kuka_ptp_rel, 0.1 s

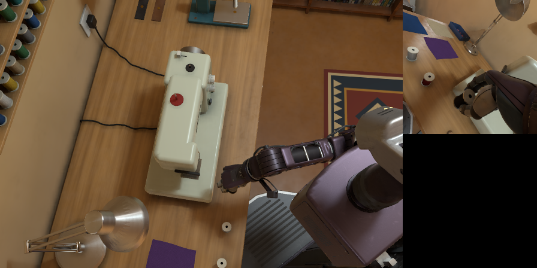R joints 10 16 -65 122 12 -74 7, 260 105 143, 1 0 -100, 45 89 0, 23, tips 12 21 104, 21 57 106, 6 56 105, -8 34 48, -18 34 44. Torso joints 779. Camera 98 265 1253, 30 -16 -94, -59 -81 -5

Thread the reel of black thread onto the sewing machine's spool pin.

PTP_REL {A1 6.36, A2 2.85, A3 -3.76, A4 2.57, A5 1.77, A6 -1.29, A7 8.14}
GRIP(8.0)
SET_ring({ring_x 0.1, ring_y 1.2, ring_z -1.0})
